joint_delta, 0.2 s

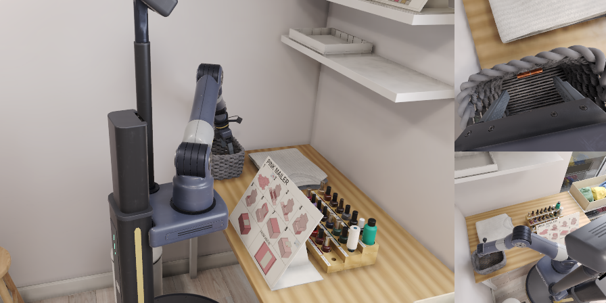R joints -56 61 64 -18 49 -108, 432 462 99, 26 -3 -97, -9 -100 1, 94. Torso joints 534. Base. Camera -482 -1271 1034, 42 80 -44, 89 -45 4

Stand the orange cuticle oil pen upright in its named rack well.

R508526490496482499500 B500500500
